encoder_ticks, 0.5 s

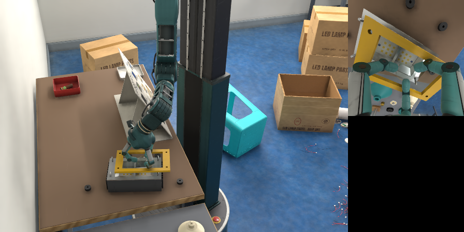R joints -46 3 94 -39 -92 -99, 353 182 105, -1 0 -100, -78 62 1, 38, tips 0 -27 136, 23 13 136, -24 14 136. Torso joints 844. Base. Camera 988 1107 1117, -53 -62 -58, -76 65 0
1525,2077,3121,1599,1002,926,38,0,-27,136,23,13,136,-24,14,136,844,0,0,2048

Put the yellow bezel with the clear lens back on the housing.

1586,2080,3115,1606,1044,881,23,0,-13,128,6,2,125,-6,3,124,844,0,0,2048
